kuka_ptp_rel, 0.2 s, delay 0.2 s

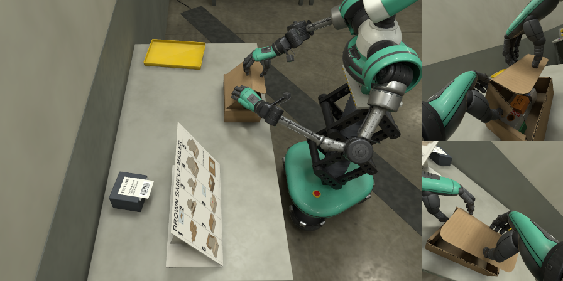R joints 57 17 -55 114 13 -102 59, 499 4 182, 21 0 -98, 98 -1 21, 48, tips 14 15 124, 21 78 125, 4 78 125, -12 79 121, -28 81 109. L joints 28 41 -24 100 94 -41 -29, 545 104 133, 21 -62 -75, -65 49 -58, 53, tips 15 -12 124, 21 -79 125, 4 -80 125, -12 -81 122, -27 -83 109. Torso joints 292. Base. Camera 678 1224 1208, 1 -63 -77, -100 -1 0

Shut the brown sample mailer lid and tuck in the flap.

R: PTP_REL {A1 -1.11, A2 0.75, A3 -1.32, A4 -0.19, A5 -2.38, A6 2.41, A7 0.87}
R: GRIP(47.9)
R: SET_thumb({thumb_x 0.9, thumb_y 0.8, thumb_z -0.2})
L: PTP_REL {A1 -0.79, A2 -0.15, A3 0.48, A4 0.24, A5 0.42, A6 0.49, A7 -1.62}
L: GRIP(47.1)
L: SET_thumb({thumb_x 0.0, thumb_y -0.9, thumb_z 0.5})
